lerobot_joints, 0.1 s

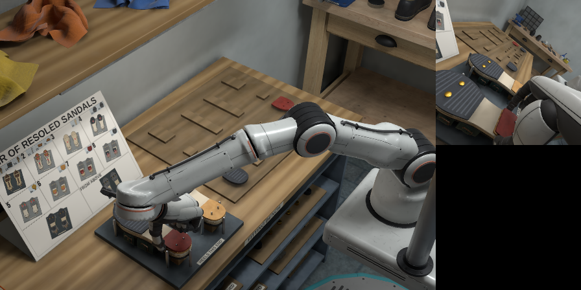R joints -57 55 54 -66 128 102, 476 464 918, 0 0 -100, 1 -100 0, 40, tips 22 25 177, 21 109 178, 9 64 89, -15 61 80, -31 60 73. Torso joints 516. Base. Camera -233 1222 2130, 45 -60 -66, -79 -61 2
{"j1.pos": -56.7, "j2.pos": 55.0, "j3.pos": 54.2, "j4.pos": -65.9, "j5.pos": 127.8, "j6.pos": 101.6, "grip.pos": 29, "thumb_x.pos": 22.3, "thumb_y.pos": 25.3, "thumb_z.pos": 176.7, "index_x.pos": 21.3, "index_y.pos": 108.8, "index_z.pos": 178.1, "middle_x.pos": 9.1, "middle_y.pos": 64.0, "middle_z.pos": 88.7, "ring_x.pos": -14.7, "ring_y.pos": 60.8, "ring_z.pos": 79.7, "little_x.pos": -31.2, "little_y.pos": 59.6, "little_z.pos": 72.6, "t1.pos": 516.4, "forward.pos": 0.0, "left.pos": 0.0, "turn_left.pos": 0.0}

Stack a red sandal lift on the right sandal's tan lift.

{"j1.pos": -56.6, "j2.pos": 55.1, "j3.pos": 54.1, "j4.pos": -66.0, "j5.pos": 127.9, "j6.pos": 101.5, "grip.pos": 31, "thumb_x.pos": 22.3, "thumb_y.pos": 23.3, "thumb_z.pos": 176.7, "index_x.pos": 21.3, "index_y.pos": 110.8, "index_z.pos": 178.1, "middle_x.pos": 9.1, "middle_y.pos": 63.2, "middle_z.pos": 89.2, "ring_x.pos": -15.0, "ring_y.pos": 61.3, "ring_z.pos": 79.4, "little_x.pos": -30.5, "little_y.pos": 59.5, "little_z.pos": 72.5, "t1.pos": 516.5, "forward.pos": 0.0, "left.pos": -0.2, "turn_left.pos": 0.0}
